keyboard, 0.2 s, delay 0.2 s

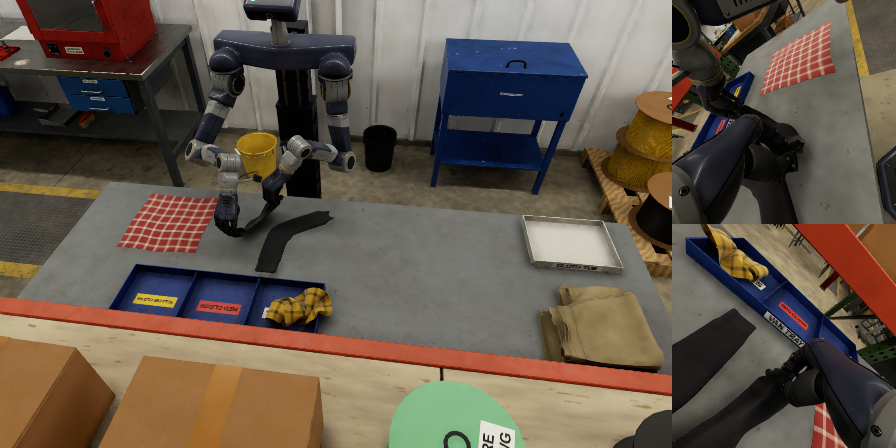R -376 1104 1107, 0 100 1, -8 1 -100, 0, tips 11 48 120, 18 59 125, 3 59 125, -12 53 122, -27 55 109. L -252 1101 1269, 0 100 1, 90 -1 43, 0, tips 19 -47 121, 20 -62 127, 4 -54 124, -12 -51 122, -28 -53 109. Base. Camera 1183, -1 70 71, 100 2 0

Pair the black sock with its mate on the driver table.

R> d17 r7 w5 L> d17 r7 w4
